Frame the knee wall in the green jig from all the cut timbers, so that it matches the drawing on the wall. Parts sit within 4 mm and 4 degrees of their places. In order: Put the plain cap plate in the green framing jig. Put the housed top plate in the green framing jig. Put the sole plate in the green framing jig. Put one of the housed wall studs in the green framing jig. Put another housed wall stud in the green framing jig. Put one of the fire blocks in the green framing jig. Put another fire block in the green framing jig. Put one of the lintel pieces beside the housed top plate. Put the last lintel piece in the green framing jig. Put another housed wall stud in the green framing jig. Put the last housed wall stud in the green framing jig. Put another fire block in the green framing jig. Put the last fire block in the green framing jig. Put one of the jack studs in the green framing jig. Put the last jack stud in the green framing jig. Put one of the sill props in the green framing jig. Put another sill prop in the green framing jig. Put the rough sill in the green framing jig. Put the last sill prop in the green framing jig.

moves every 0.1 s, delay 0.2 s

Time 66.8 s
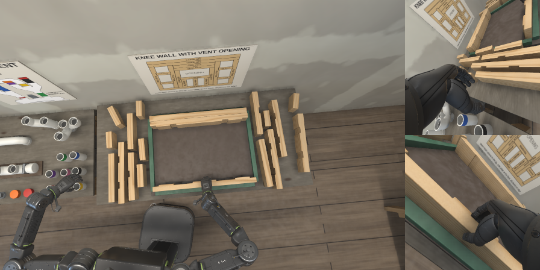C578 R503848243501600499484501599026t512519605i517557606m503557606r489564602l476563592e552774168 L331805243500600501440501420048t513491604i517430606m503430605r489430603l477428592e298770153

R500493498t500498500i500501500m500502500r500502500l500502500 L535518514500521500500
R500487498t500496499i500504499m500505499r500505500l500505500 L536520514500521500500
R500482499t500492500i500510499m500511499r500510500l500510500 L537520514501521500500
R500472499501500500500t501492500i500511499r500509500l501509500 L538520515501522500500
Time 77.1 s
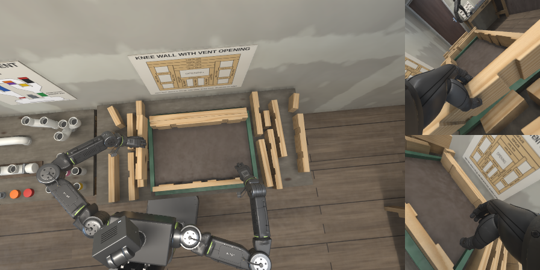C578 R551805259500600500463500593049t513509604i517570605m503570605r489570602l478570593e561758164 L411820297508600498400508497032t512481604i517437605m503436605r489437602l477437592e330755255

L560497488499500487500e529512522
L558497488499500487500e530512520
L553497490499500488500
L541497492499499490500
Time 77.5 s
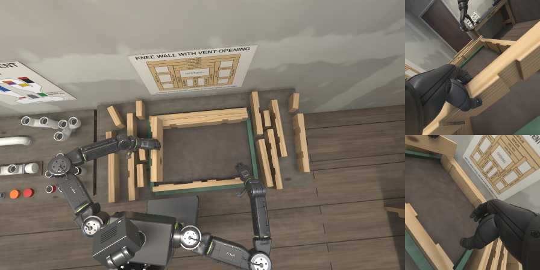C578 R551805259500600500463500593049t513509604i517570605m503570605r489570602l478570593e561757164 L436820293523597497403523497032t511481604i518437605m504436605r489437602l477437592e342758265

L528497494499499492500
L514497496
hold
L500497499501500499500
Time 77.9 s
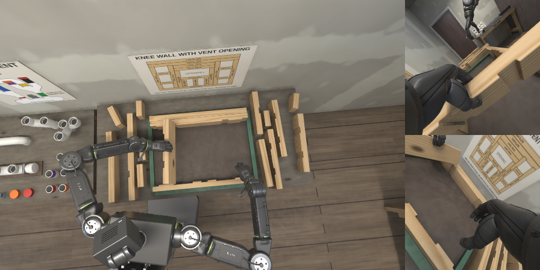C578 R552805259500600500463500593049t513509604i517570605m503570605r489570602l478570593e561758164 L450819291533594495406533496032t511481604i518437605m504436605r489437602l477437592e348762268

Lt503464484r500505499
hold
hold
hold
hold
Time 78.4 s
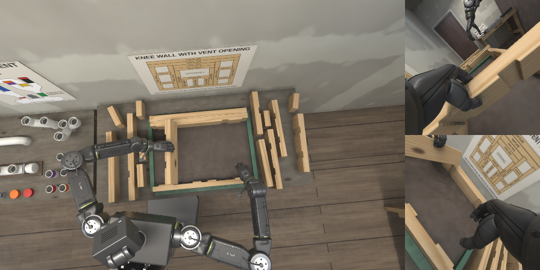C578 R552805259500600500463500593049t513509604i517570605m503570605r489570602l478570593e561758164 L451819291534594496406534496032t511481604i518437605m504436605r489437602l477437592e349762269

L497497498
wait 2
Lt504464484l499502500
L499498499
hold
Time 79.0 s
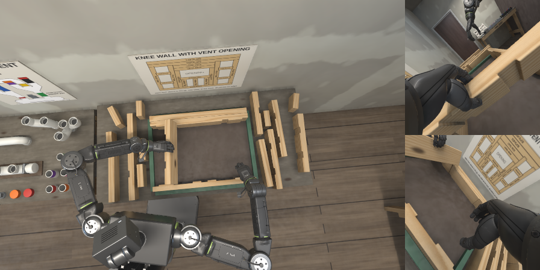C578 R551805259500600500463500593049t513509604i517570605m503570605r489570602l478570593e561758164 L451819291534594496406534496032t511481604i518437605m504436605r489437602l477437592e348762268

hold
L499497499498500498500l500503500
L499498499497499497500
L498501499
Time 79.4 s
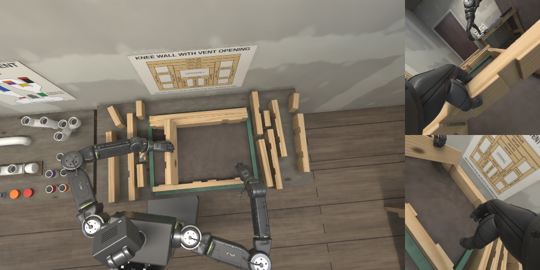C578 R551805259500600500463500593049t513509604i517570605m503570605r489570602l478570593e561758164 L451819291534594496406534496032t512481604i518437605m504436605r489437602l476438592e348762268

L498505499
L499508498
L499509498
L499508498
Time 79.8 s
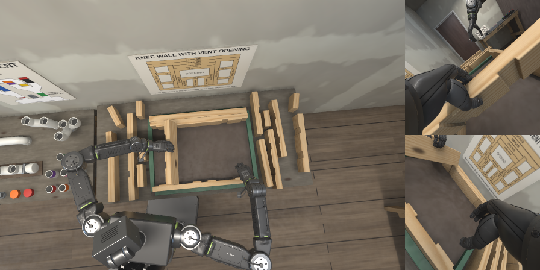C578 R551805259500600500463500593049t513509604i517570605m503570605r489570602l478570593e561758164 L451820291536593494407536495032t513481604i518437605m504437605r489437602l476438592e348765268

L498507499
L497505499500499500500
L496502499500498500500
L495500498500497500500t504464484r501505499l501503500
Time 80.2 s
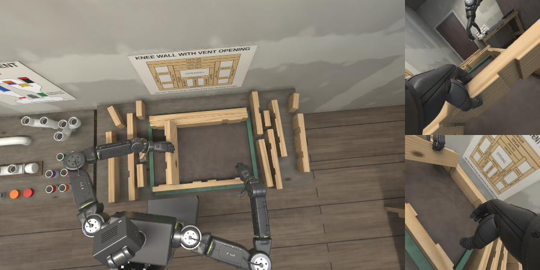C578 R551805259500600500463500593049t513509604i517570605m503570605r489570602l478570593e561758164 L451824290536593494407536494032t513481604i518437605m504437605r489437602l476438592e348768268

L495499498500496499500
L494499498500496499500
L496499498500496501500
L502499499499498507500r500505499l500502500e516473510
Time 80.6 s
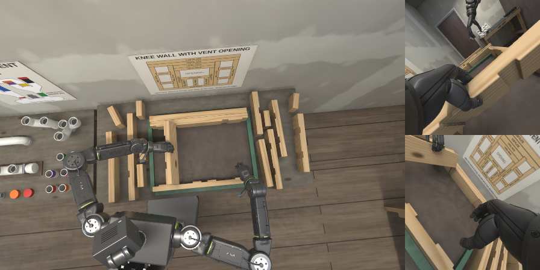C578 R552805259500600500463500593049t513509604i517570605m503570605r489570602l478570593e561758164 L450825290537593495407536491032t513481604i518437605m504437605r490437602l477438592e347767267

L508499500498499514500
L513499502497499519500
L514499504497499521500
L514499504497500521500
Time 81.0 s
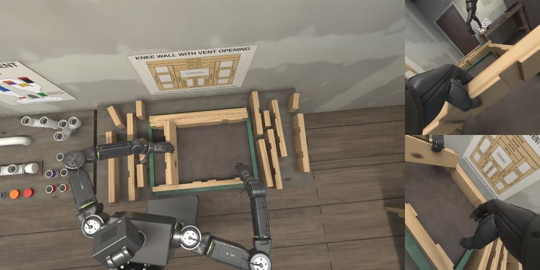C578 R551805259500600500463500593049t513509604i517570605m503570605r489570602l478570593e561758164 L450826290530595494405530489032t511481604i518437605m504436605r490436602l477437592e351760270

L512499503498500520500
L509499502499500514500
L506498502500500507500
L504498502
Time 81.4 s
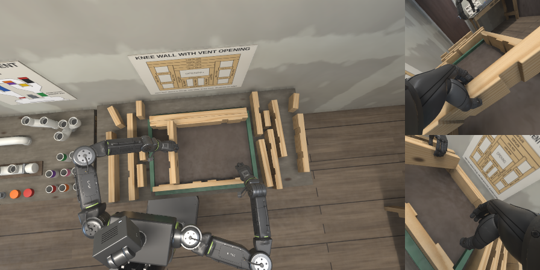C578 R552805259500600500463500593049t513509604i517570605m503570605r489570602l478570593e561758164 L455827291503599491401502489032t511481604i518437605m504436605r490436602l477437592e372744274

L503498503500501500500t506464484r500505499l499502500
L501500501501501500500
L500502500502500500500
L500503498503499500500l500503500
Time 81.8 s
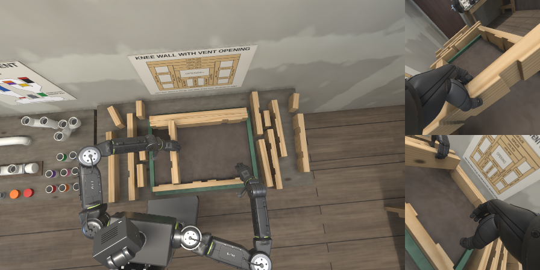C578 R551805259500600500463500593049t513509604i517570605m503570605r489570602l478570593e561758164 L457827292500600490400499490032t513481604i518437605m504436605r490437602l477437592e374745275

L499503497504499500500
L499503497504499500500
L499503496504500500500
L499502497
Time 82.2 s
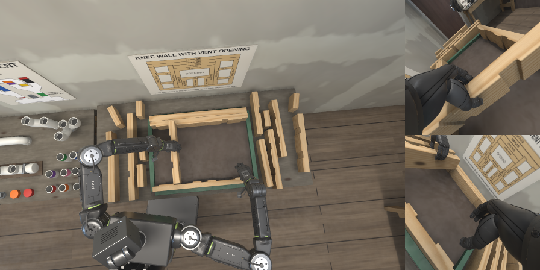C578 R552805259500600500463500593049t513509604i517570605m503570605r489570602l478570593e561758164 L458829292499600494400499490032t514481604i518437605m504436605r490437602l477438592e376743275

hold
hold
L499498500500499500500
hold
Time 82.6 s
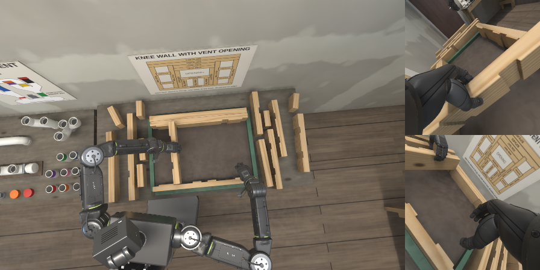C578 R551805259500600500463500593049t513509604i517570605m503570605r489570602l478570593e561758164 L458830291499600497400499491032t514481604i518437605m504436605r490437602l477438592e378742274

hold
L498504498500500500500
L497510496500501500500e504507502
L497517496e505512503
L497520498e505513503
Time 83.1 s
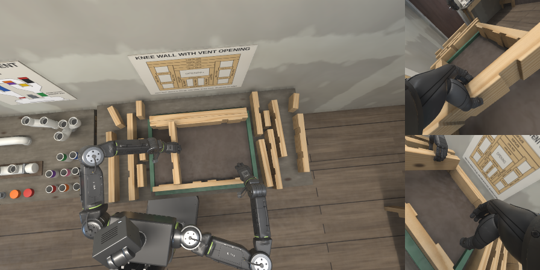C578 R552805259500600500463500593049t513509604i517570605m503570605r489570602l478570593e561758164 L458831291499600496400498491032t514481604i518437605m504436605r490437602l477438592e378742274

L498523499500500500500e507518504
L498524500e506520504
L498525500
L498524500500500499500
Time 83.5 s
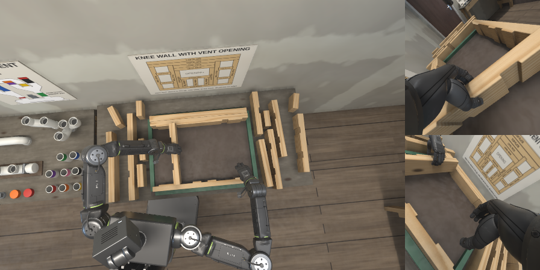C578 R552805259500600500463500593049t513509604i517570605m503570605r489570602l478570593e561758164 L457840290498600497400498492032t514481604i518437605m504437605r490437602l477438592e380748276

L497516499t504464484l501502499
L496509499500501499500
L497504499500501500500
L498503499
